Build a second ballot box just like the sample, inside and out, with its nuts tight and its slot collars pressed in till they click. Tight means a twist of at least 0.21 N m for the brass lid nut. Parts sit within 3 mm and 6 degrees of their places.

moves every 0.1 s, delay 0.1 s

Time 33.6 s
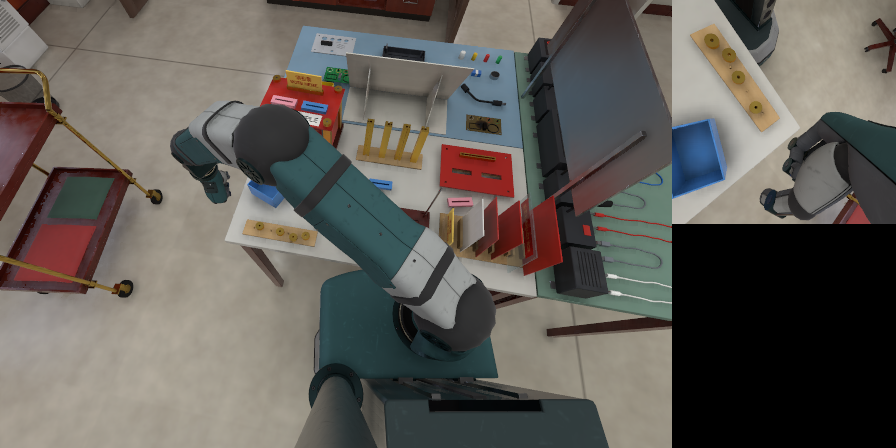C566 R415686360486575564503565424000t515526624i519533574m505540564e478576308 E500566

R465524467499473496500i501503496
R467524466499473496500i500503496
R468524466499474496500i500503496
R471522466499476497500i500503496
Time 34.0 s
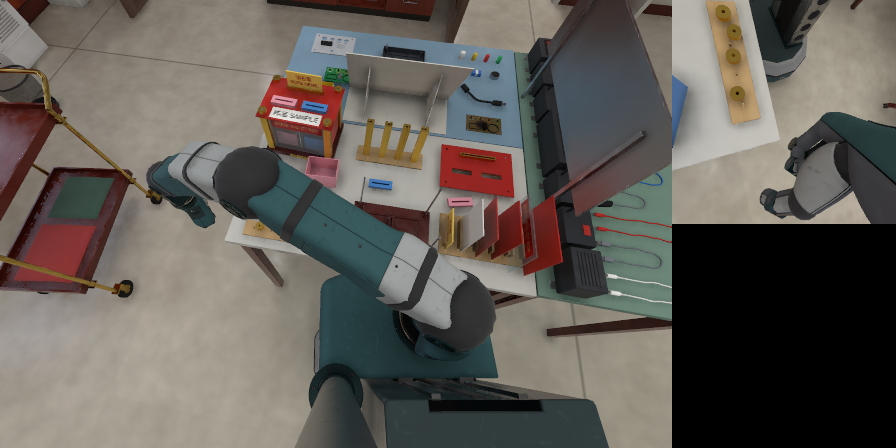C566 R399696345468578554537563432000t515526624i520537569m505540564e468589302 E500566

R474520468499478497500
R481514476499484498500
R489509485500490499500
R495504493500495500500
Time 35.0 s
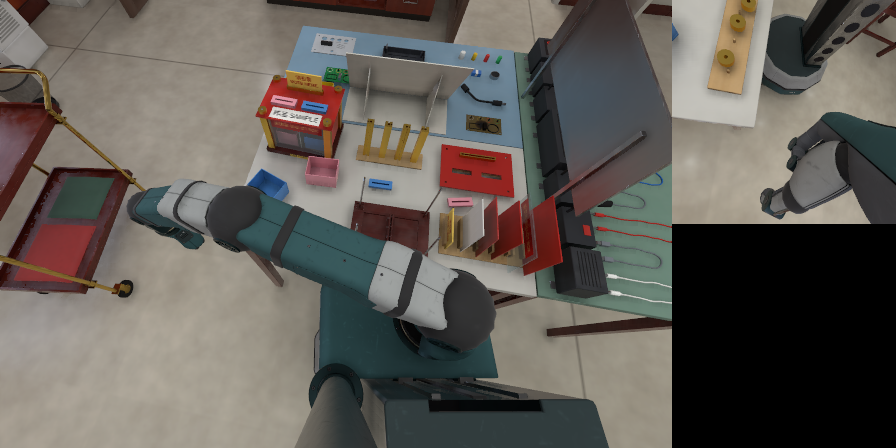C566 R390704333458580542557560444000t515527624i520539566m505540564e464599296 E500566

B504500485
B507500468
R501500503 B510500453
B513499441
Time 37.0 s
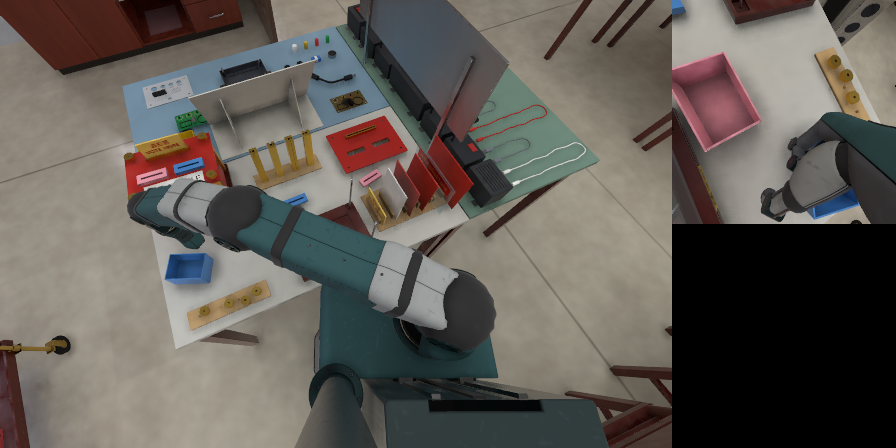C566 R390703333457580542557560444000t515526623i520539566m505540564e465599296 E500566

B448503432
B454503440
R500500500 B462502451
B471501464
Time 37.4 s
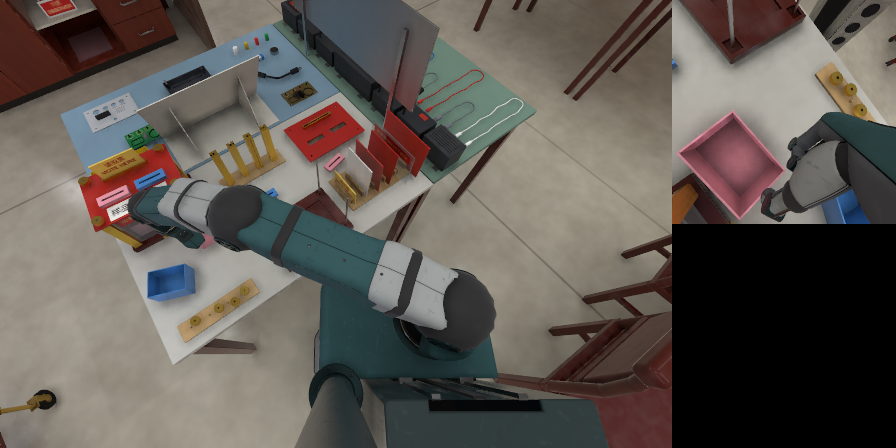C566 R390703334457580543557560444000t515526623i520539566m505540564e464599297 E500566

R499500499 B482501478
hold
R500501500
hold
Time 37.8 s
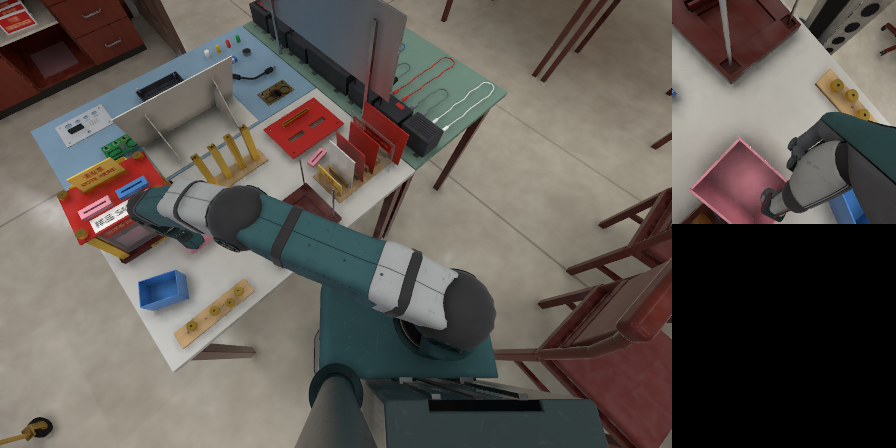C566 R389703333457580543557560444000t515526623i520539566m505540564e464599297 E500566

hold
R500499499
hold
hold
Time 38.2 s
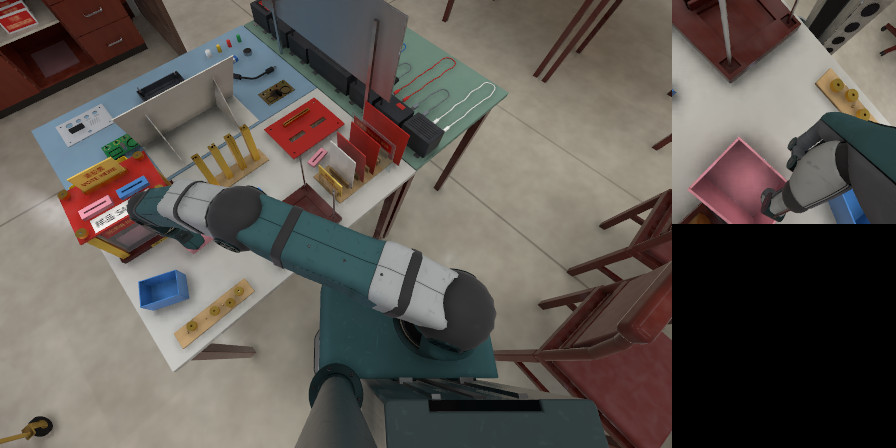C566 R389704333457580543557560444000t515526623i520539566m505540564e464599296 E500566

hold
R501499500
R504498502500501500500
R507497504500502500500
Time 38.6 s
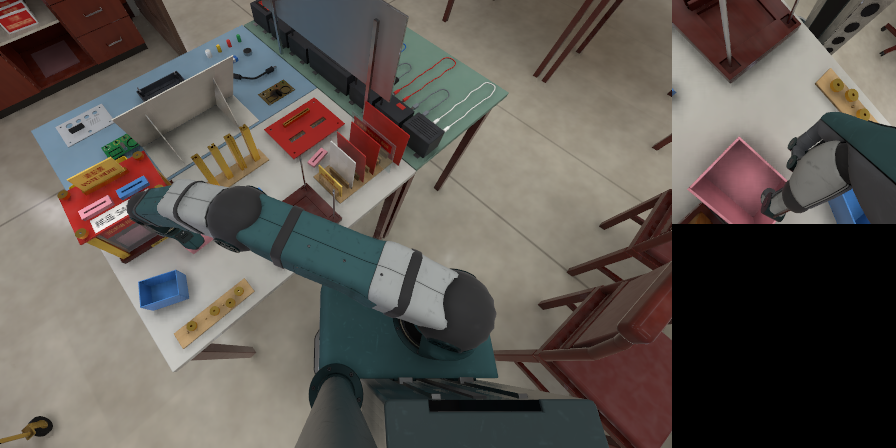C566 R390703333458580543556560443000t515526623i520539566m505540564e464598297 E500566

R506502503
R503507501
hold
R501502500
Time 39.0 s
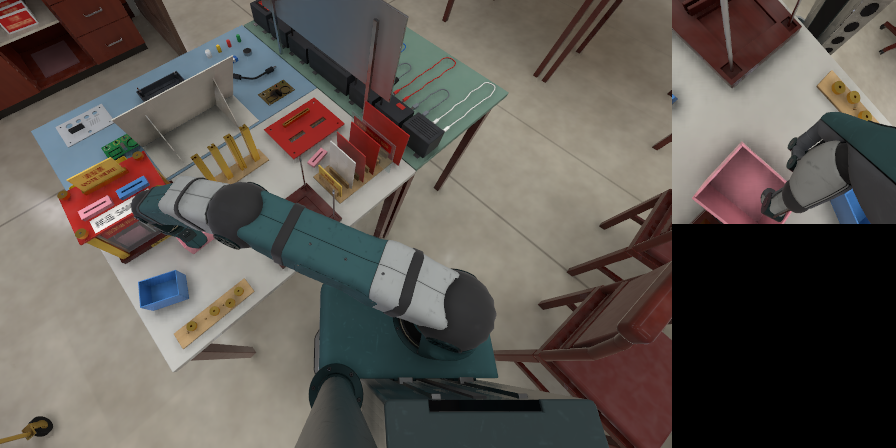C566 R392705334458580543556560443000t515526623i520539566m505540564e464598297 E500566

hold
hold
R500507500t500498500
R499516501500501500500
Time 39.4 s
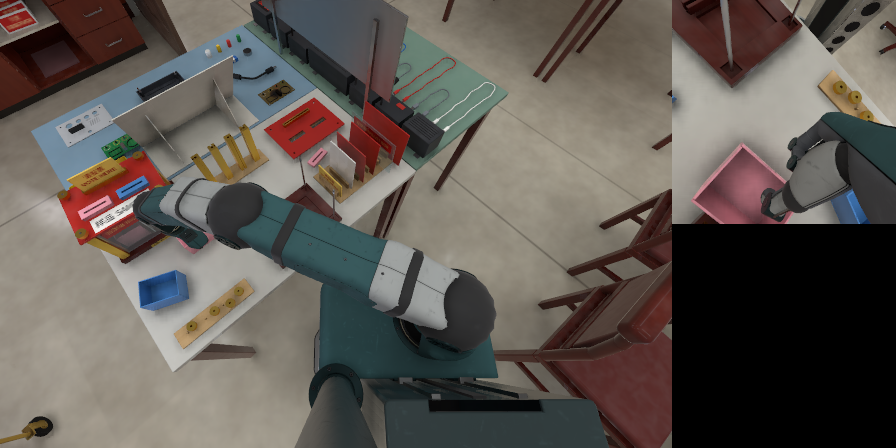C566 R392705334458580543556560443000t515526623i520539566m505540564e464598297 E500566

R499524501t500499500
R499528501
R499526502
R498522503
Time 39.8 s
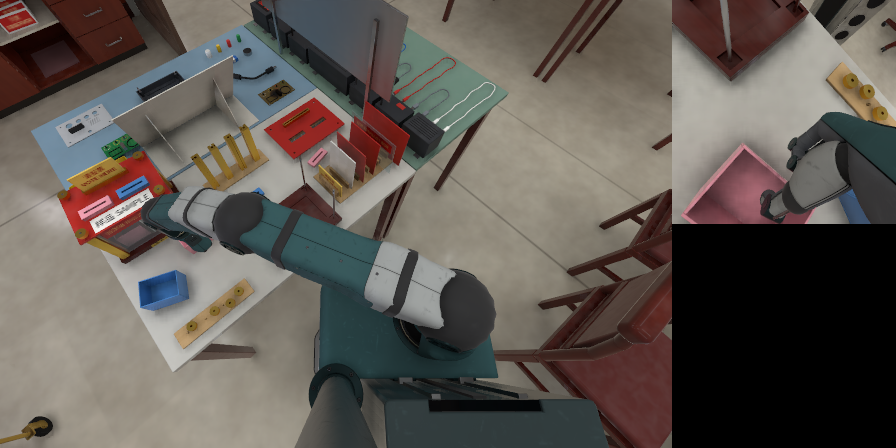C566 R391716335459580544555560442000t515525623i520539566m505540564e463610298 E500566

R498519503
R498515502
R499508501
Rt500501500
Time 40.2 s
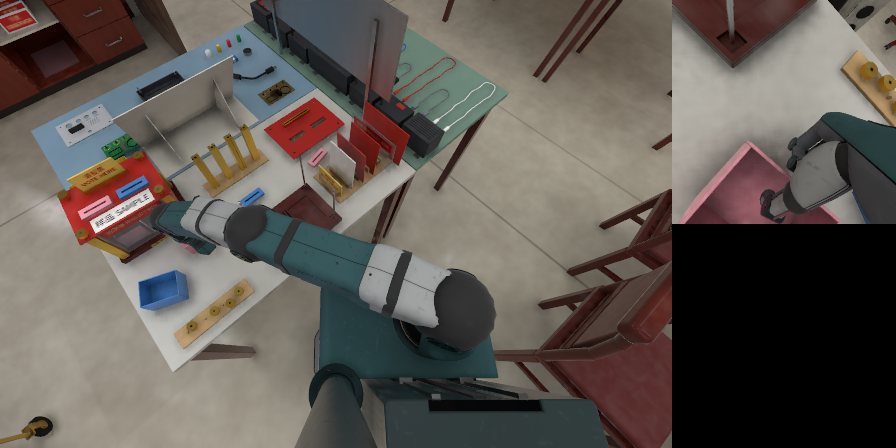C566 R390723336459580544555560442000t515525624i520539566m505540564e464619298 E500566

Rt500503499
hold
Rt501486500
Rt501499500
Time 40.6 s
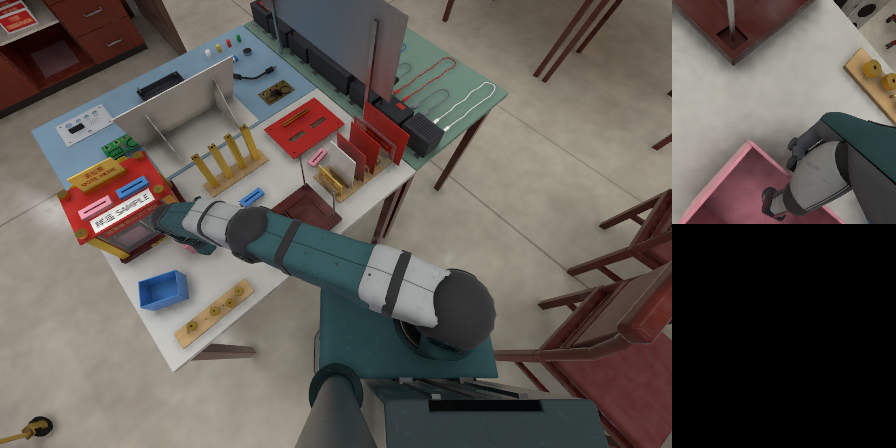C566 R390724336459580544555560442000t515524623i520539566m505540564e464619298 E500566

Rt501521497
Rt500523497
Rt502522496
Rt503522493
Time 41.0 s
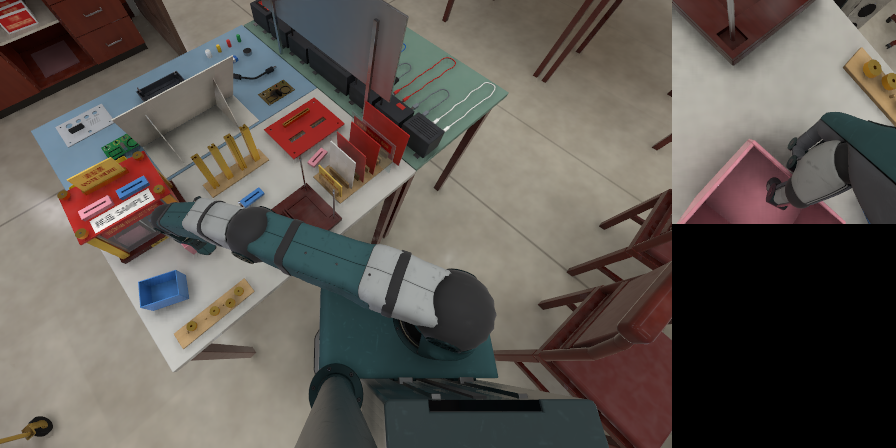C566 R390723336459580544555560442000t516540621i520539566m505540564e464619298 E500566

Rt503521492
Rt503521491i500499500
Rt503521491i500497500m500498499
Rt501521491
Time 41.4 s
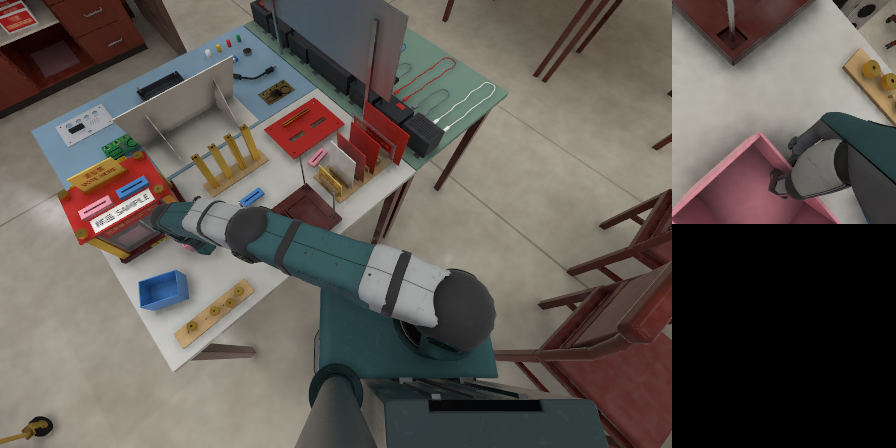C566 R390723336459580544555560442000t518548620i520540567m506541564e464619298 E500566

Rm500496499
Rt500517493i500498500
hold
R500500500
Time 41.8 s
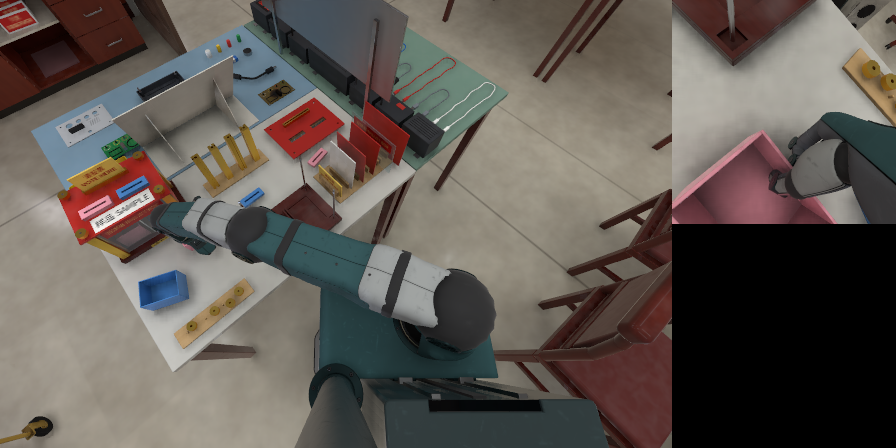C566 R390723336459580543555560442000t518547621i521540567m506539564e464619298 E500566

R500493500
R500484501
R500469501
R500457500
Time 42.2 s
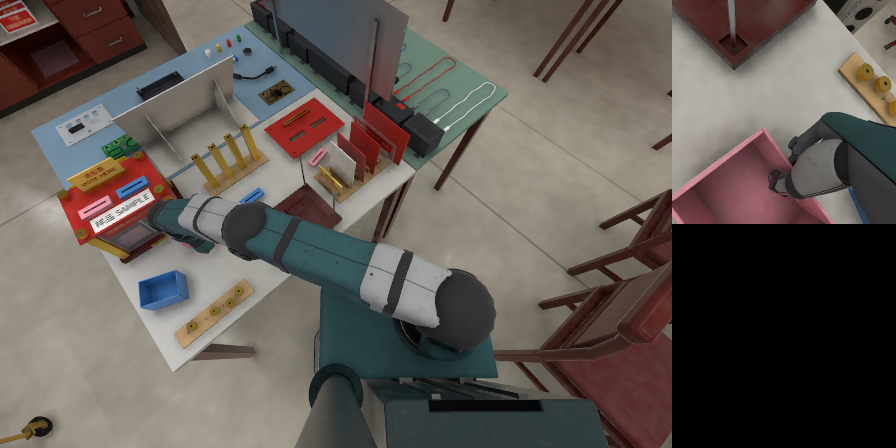C566 R390718336459580544555560442000t518547622i521540567m506539564e464615298 E500566

R500450500
R500447500
R500446500
R501446500
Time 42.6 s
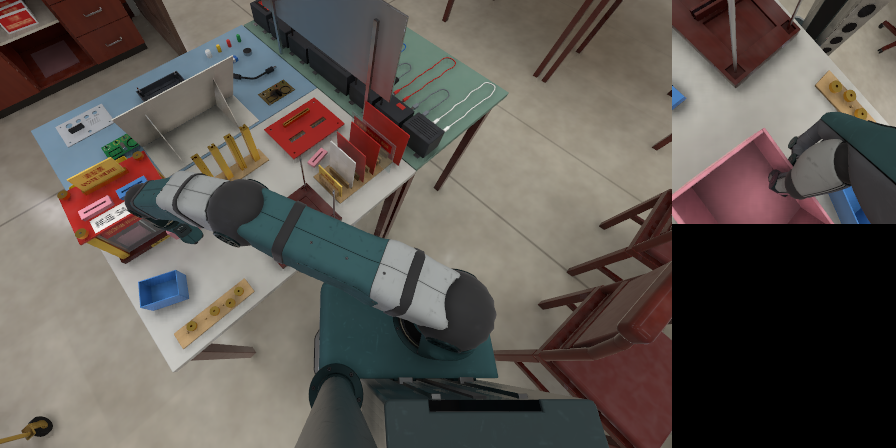C566 R390694336458580544555560442000t518547622i521540567m505539564e466592297 E500566

R502447500500501500500
R504448501500503500500
R513452503500510500500
R525458505500517500500
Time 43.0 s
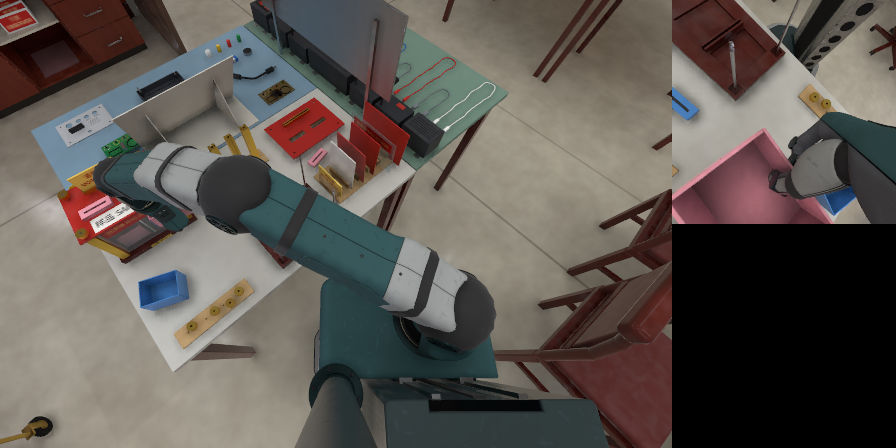C566 R393671336461579547550561439000t518547622i521540567m505539564e471576296 E500566

R536471506500524500500
R544483505500530500500
R547493504500533500500
R547498503500533500500
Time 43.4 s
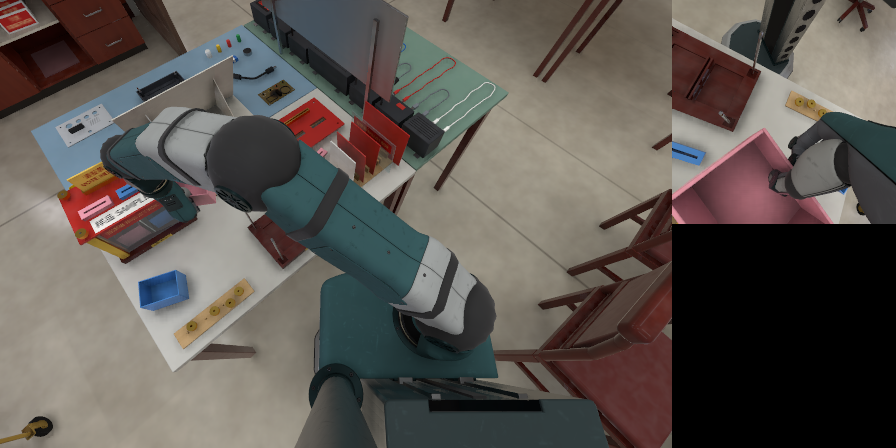C566 R412663339483579559520561424000t518547622i521540567m505539564e481560295 E500566

R547500501499533500500
R546500498499533500500
R545502496500533501500
R543508494500532501500
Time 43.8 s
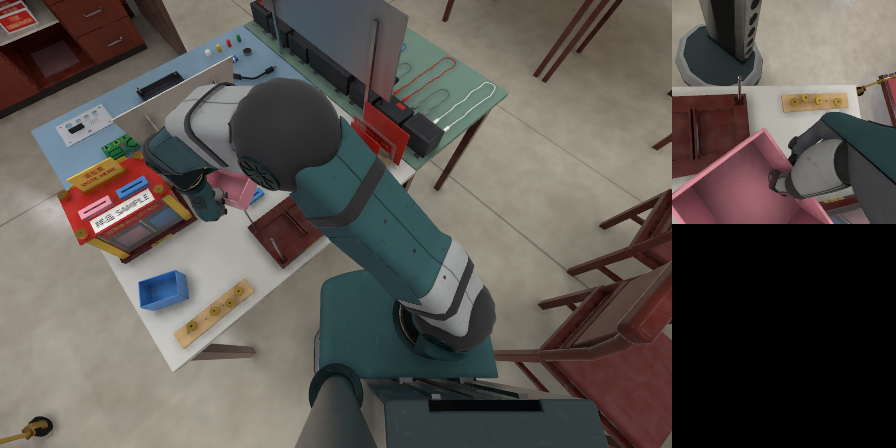C566 R433663339512579560480561423000t518547622i521540567m505539564e490550295 E500566

R538520494499529500500
R531533494499524500500
R519545496500515500500
R508551498500506500500
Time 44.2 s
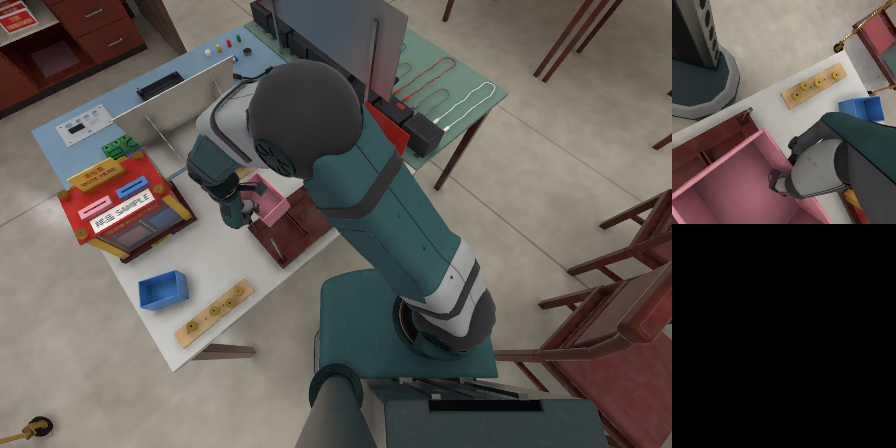C566 R447677336531580552454560435000t518547622i521540567m505539564e491552298 E500566

R503552499500502500500
R501552500
R500549500
R500543499
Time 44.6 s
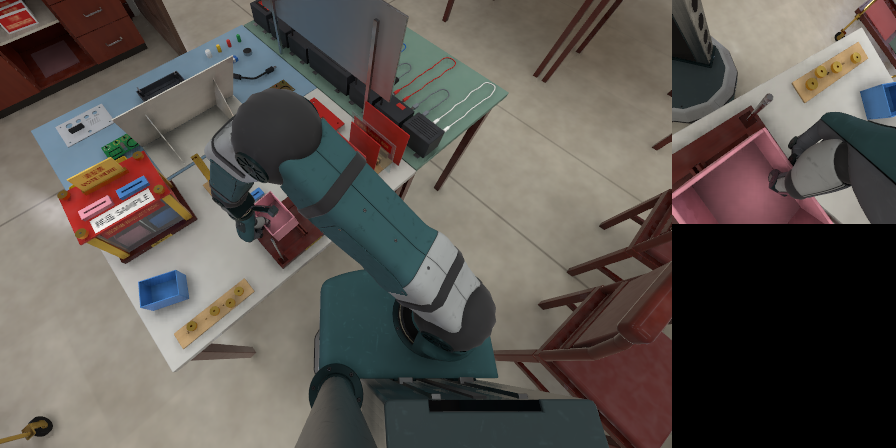C566 R448700336533580551453560435000t518547622i521540567m505539564e482566304 E500566

R500532499
R500520500
R500509500
hold
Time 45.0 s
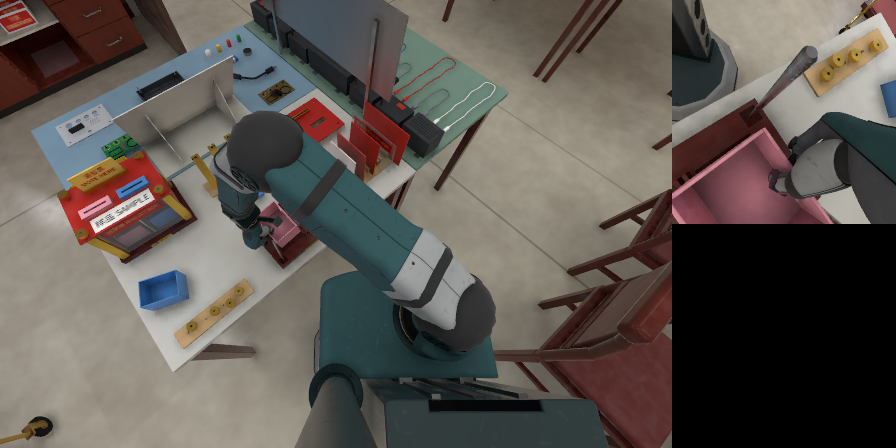C566 R448710336532580551453560435000t518547622i521540567m505539564e478573307 E500566

hold
hold
hold
R500506500499500499500
R499513500499500498500
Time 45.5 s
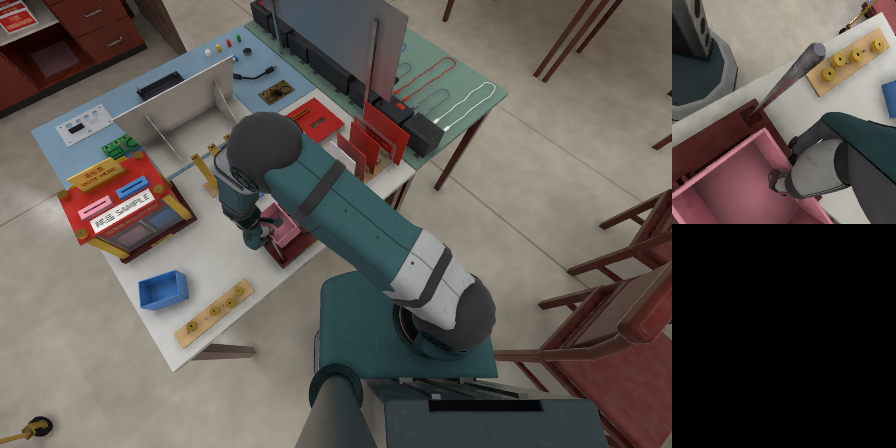C566 R448710336532580551453560435000t518547622i521540567m505539564e478574307 E500566

R499515500
R500512500
R501507499500500500500
hold
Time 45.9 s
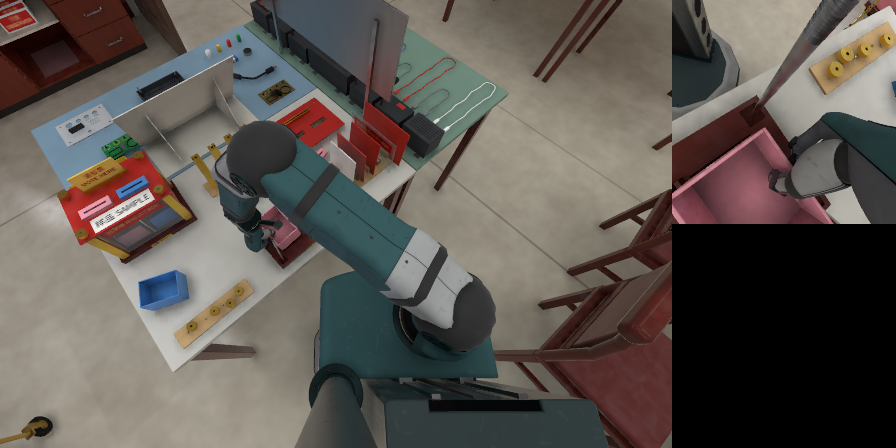C566 R448716336534580550454560435000t518547622i521540567m505539564e476579308 E500566

hold
hold
R500501500
R500503501500500499500
R500504501
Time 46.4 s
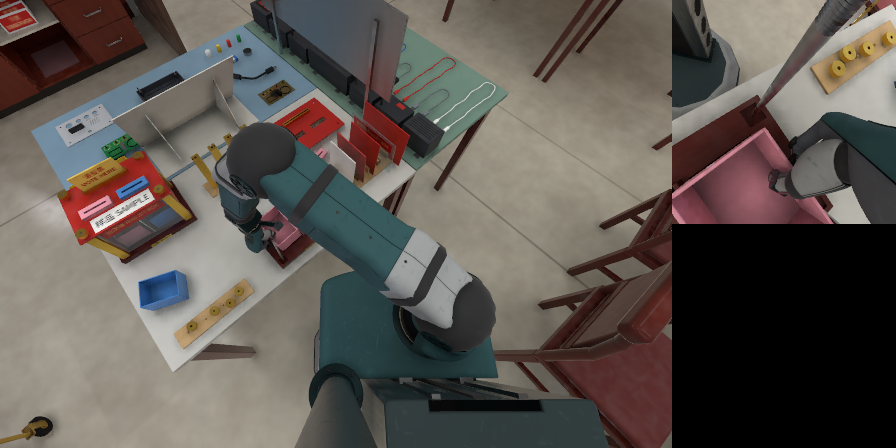C566 R448717336534580550454560435000t518547622i521540567m505539564e476580308 E500566

R501505500
R501505500500500500500
hold
hold
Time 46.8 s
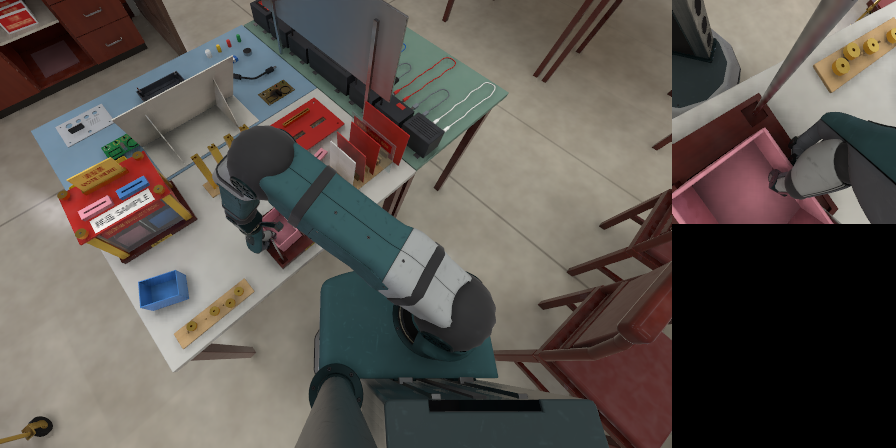C566 R448719336534580550455560434000t518547622i521540567m505539564e475582309 E500566

Rt496499501m500502500
Rt494480503m500503499
Rt494479503m500504499
Rt496478502m500501500
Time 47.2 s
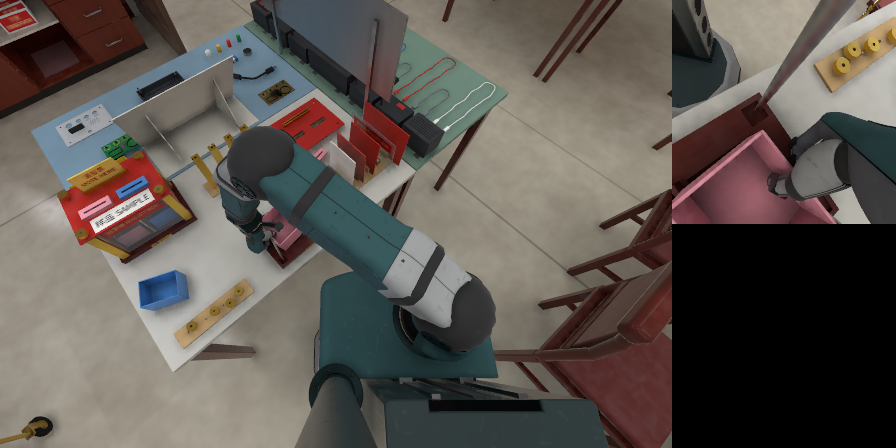C566 R448719336534580550455560434000t516541624i521539568m505541564e475581309 E500566

Rt497478500m500499500
Rt497483500m500498501
Rt500499500
R500500500t502506500
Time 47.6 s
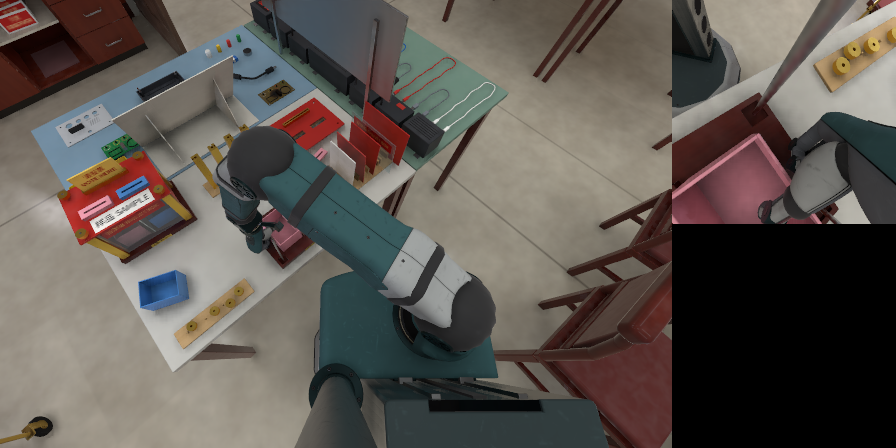C566 R448719336534580550454560434013t510512625i521538567m505541564e475581309 E500566

Rt502507500
Rt502505500
Rt501505500
Rt501505500
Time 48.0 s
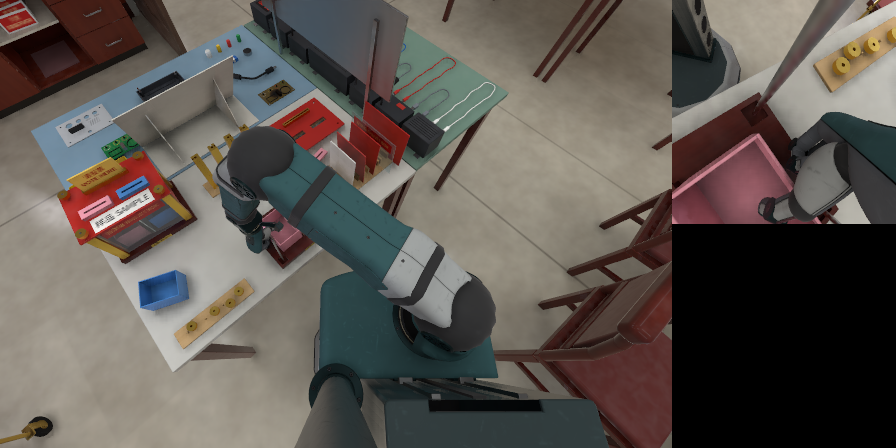C566 R448719336534580550454560434005t513520625i521538567m505541564e475582309 E500566

R500499499
R499494498t501503499
R498486497500499500500t501503499
R499473497
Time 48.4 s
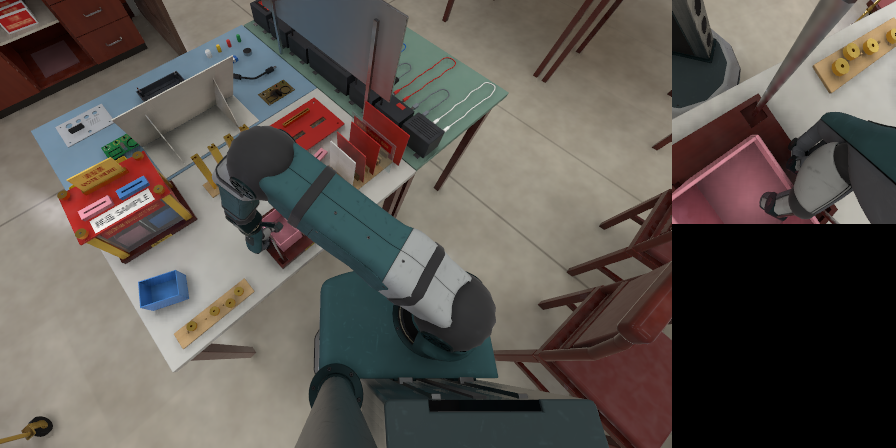C566 R447717335534580550455560434000t514525625i521538567m505541564e476579308 E500566

R500464498500501500500
R497464497500508500500
R494470494500515500500
R490483490499523499500t500501500
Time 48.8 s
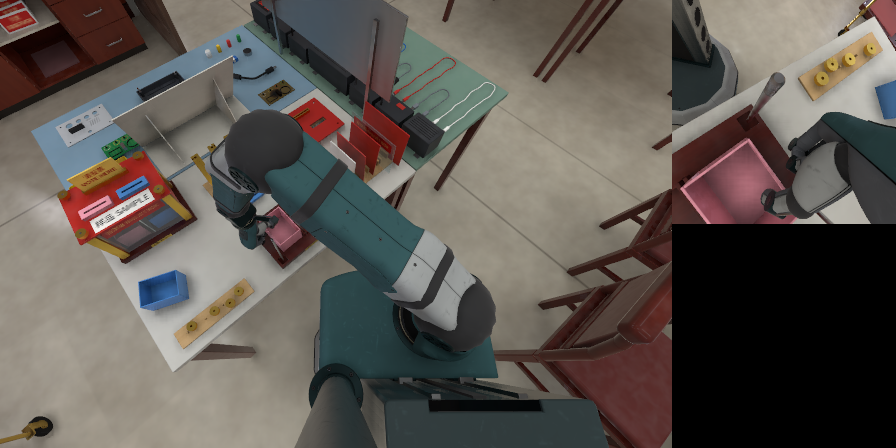C566 R446702334537580547450560438000t514526624i521538567m505541564e479568304 E500566

R487495488499530499500
R485500486500533500500
R485500485500533500500t500500499
R484500485500532500500t500499500
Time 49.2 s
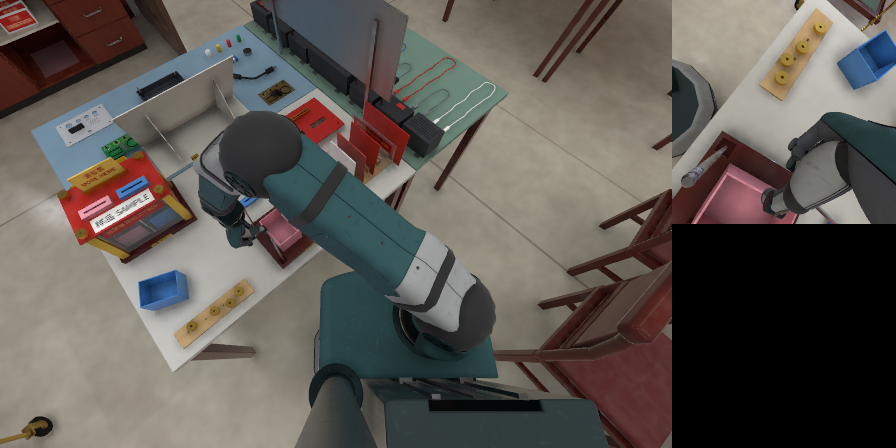C566 R441700327554580526428560466000t514527624i521538567m505541564e477569301 E500566

R483500486500532500500
R481500486500533501500t500499500
R481501486500533501500t500498500
R480500486500532500500
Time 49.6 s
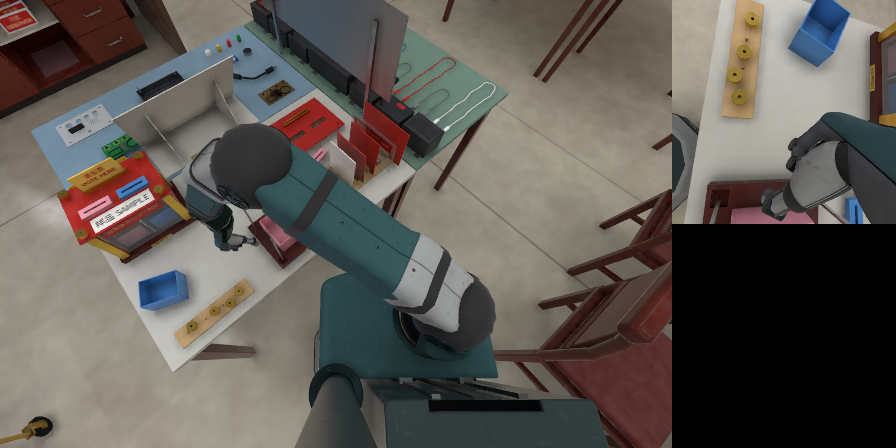C566 R434700320560580497420560504000t514526624i521538567m505541564e475572299 E500566

R480500486500532500500
R479500486500533500500t499498500
R478500487500533500500t499499500
R478500488500533501500t500502500
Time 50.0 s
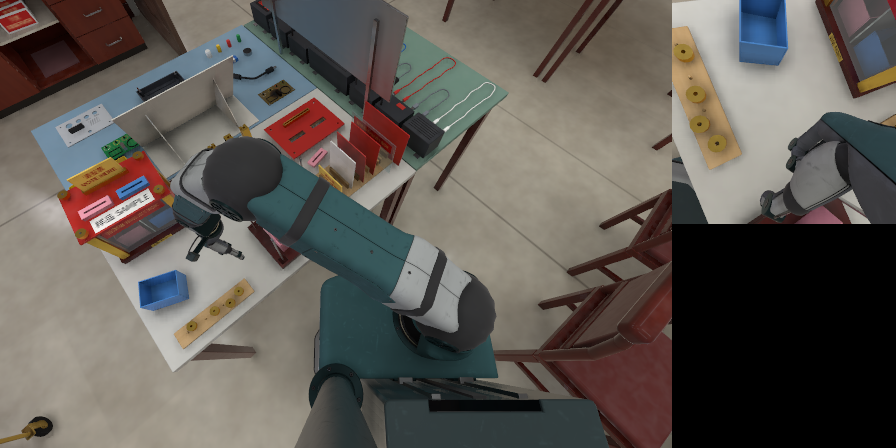C566 R425700313554580472430561537000t514524624i521538567m505541564e472574297 E500566

R479500489500533501500
R478500490500532500500
R478500490500532500500t500502500
R477500490500533500500
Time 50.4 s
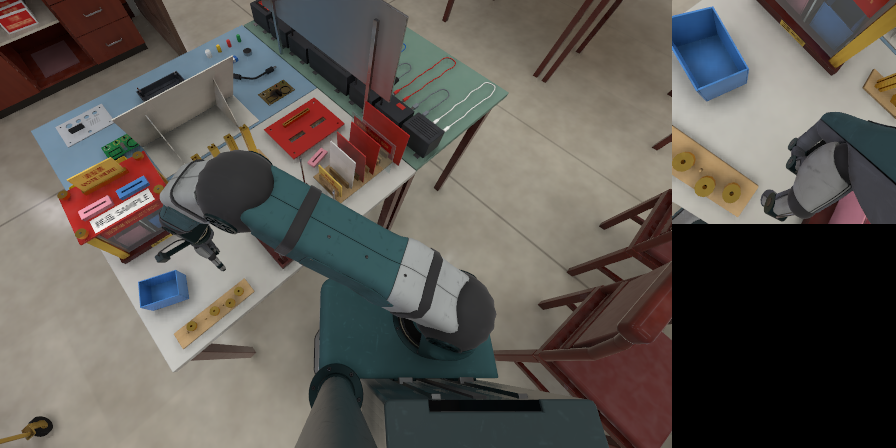C566 R413700307531580448460560569000t514526624i521538567m505541564e469577294 E500566

R478500491500533501500
R479500492500533501500
R479499493500533500500
R479499494500532500500t500499500
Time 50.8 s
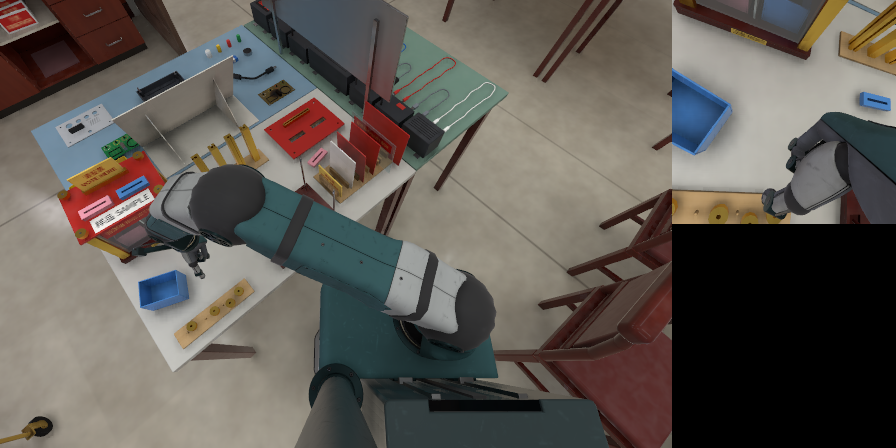C566 R403700303502580440498560580000t514527624i521538567m505541564e467580290 E500566

R480500494500532500500t500498500
R481500494500533500500t500498500
R482500494500533500500t500498500
R484500494500532500500t500498500
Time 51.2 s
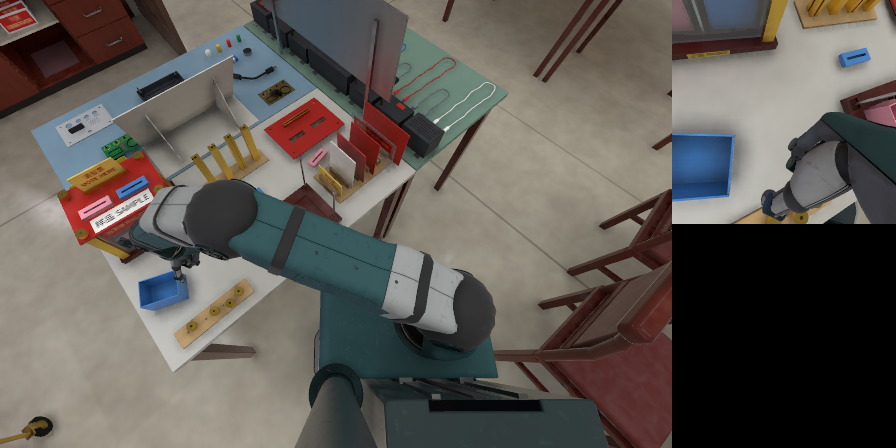C566 R393700301473580446536560571000t514525624i521538567m505541564e465584287 E500566

R484500495500532501500t500498500
R485500495500533501500
R486501495500532500500
R489508496500528500500
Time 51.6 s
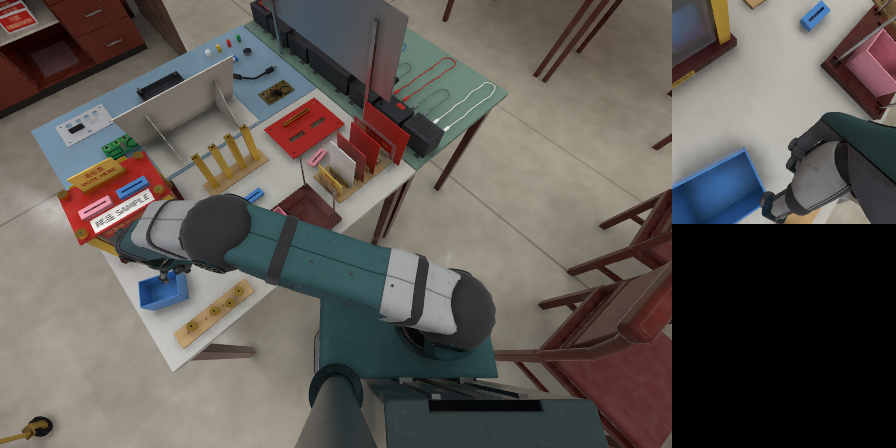C566 R385700299450580466565560546001t514523624i521538567m505541564e462588284 E500566

R493516496500522500500t500501500
R496518498500512500500t500502500
R499516500t500503500
R500509500
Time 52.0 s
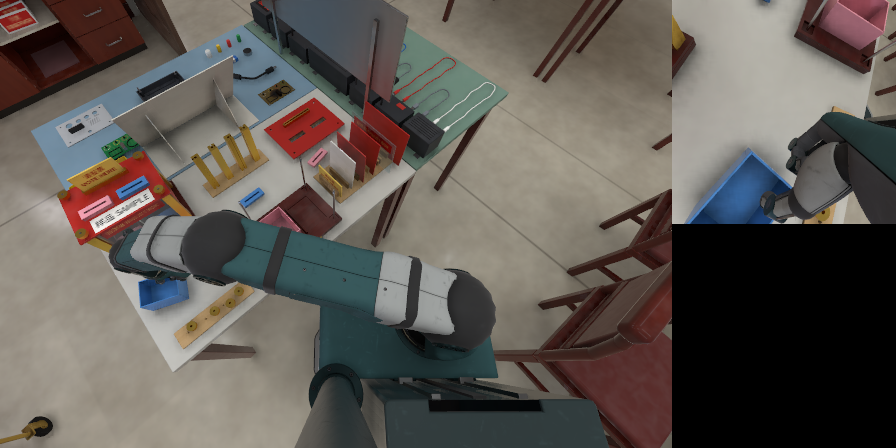C566 R382705298444580480575560527000t514524624i521538567m505541564e461594283 E500566

Rt500502500
hold
hold
R500506501
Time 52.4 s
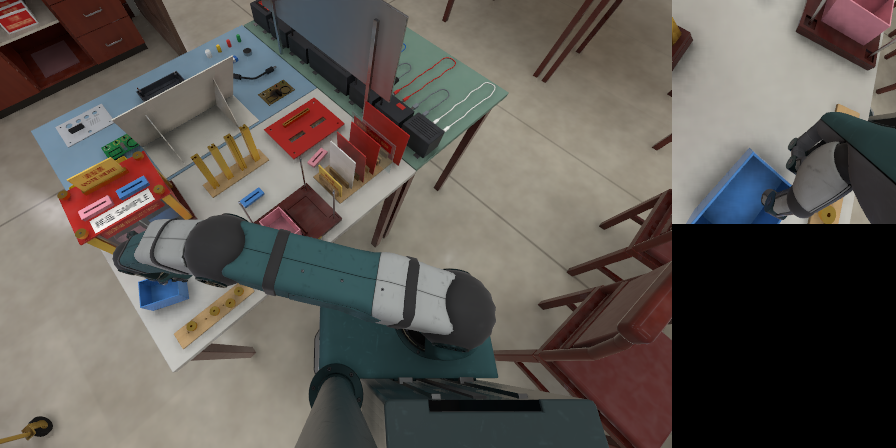C566 R382708298443580480575560527000t514527624i521538567m505541564e460595283 E500566

R500513500
R500520500
R500523500t500499500
R499522499500501501500t500498500
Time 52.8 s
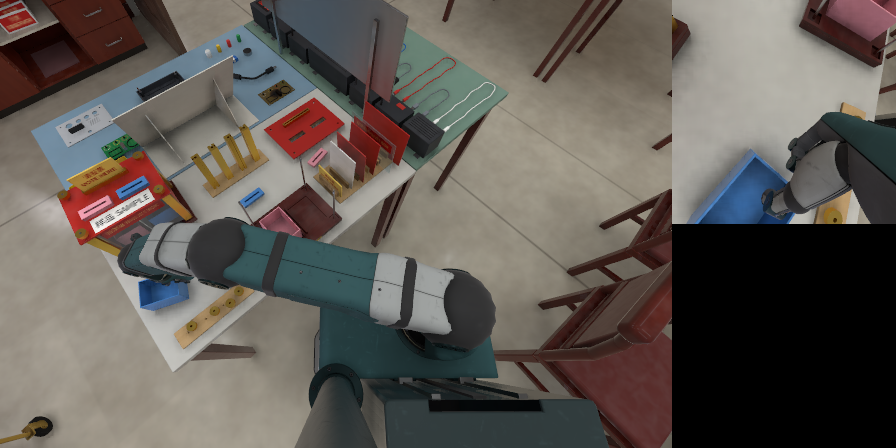C566 R382714298444580480575560527000t514527624i521538567m505541564e459602283 E500566

R497519499t500498500
R497516499t500498500
R498513499t500498500
R499507499
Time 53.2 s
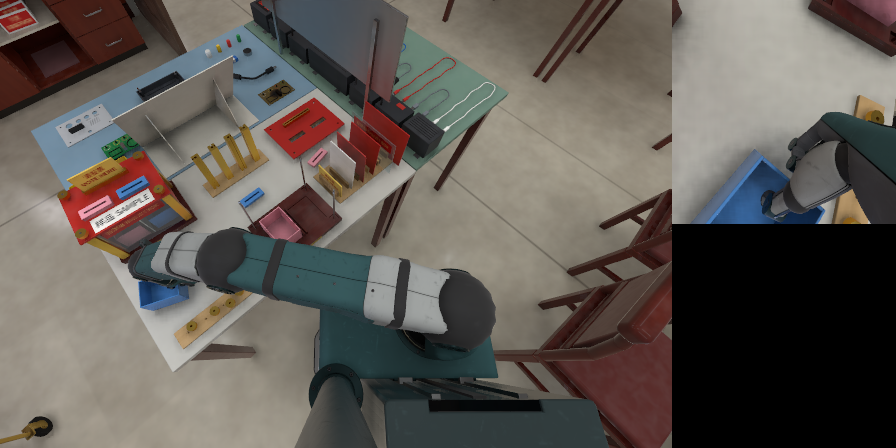C566 R381722298443580480575560526000t514525624i521538567m505541564e459609283 E500566

hold
R500499500
hold
Rt500501500
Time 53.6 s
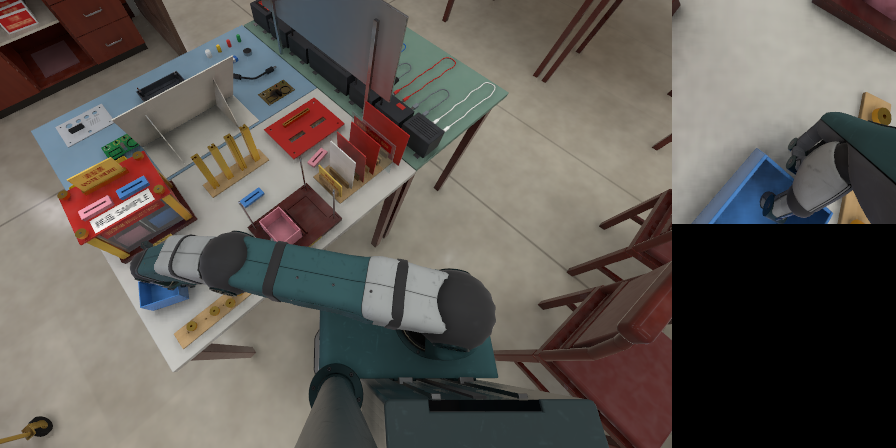C566 R380723298443580480575560526000t514524624i521538567m505541564e459611282 E500566

Rt500502500
Rt501490500
Rt501506500
Rt502523497
Rt502524497
Rt503524494
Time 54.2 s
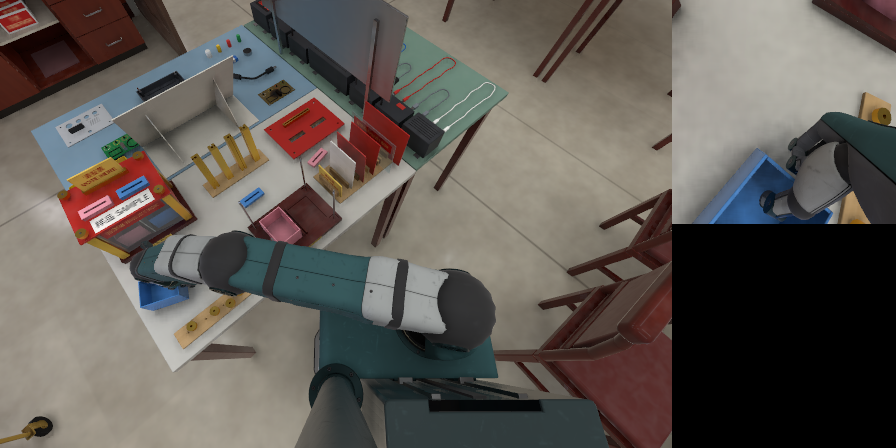C566 R380723298443580480575561526000t515535624i521538567m505541564e459611283 E500566

Rt505522492
Rt504521492m500498499
Rt503521491i499499499
Rt501521490m500497498
